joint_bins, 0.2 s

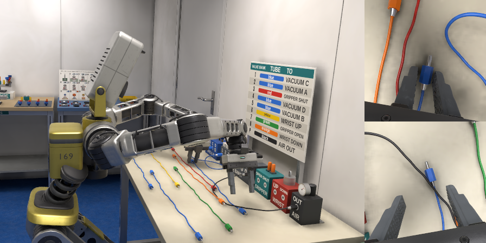R joints 118 39 -119 89 -84 95 -48, 493 -297 67, 1 -37 -93, -100 -1 -1, 60. L joints 104 29 -108 86 -90 98 -37, 497 208 15, 0 37 -93, 100 -1 0, 23. Torso joints 241. Base. Camera -87 -1348 521, 31 93 -19, 95 -31 6

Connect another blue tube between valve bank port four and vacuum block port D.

128 128 128 128 128 128 128 138 128 128 128 128 128 128 128 26 128 128 128 128
